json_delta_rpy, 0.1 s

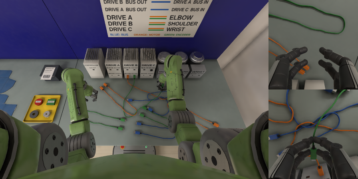R 505 -203 912, -5 2 -100, 26 97 0, 0, tips 19 -3 147, 18 6 146, -18 13 146, -18 -13 146. L 411 288 945, 2 0 -100, 0 100 0, 28, tips 18 22 147, 18 -22 147, -18 -22 147, -18 22 147. Base. Head 0 62. Camera 97 0 1649, 47 0 -88, 0 -100 0

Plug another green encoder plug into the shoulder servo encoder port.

{"right": {"position": {"x": 10.5, "y": -15.0, "z": -2.7}, "rotation": {"roll": 0.2, "pitch": 0.1, "yaw": 4.3}}}
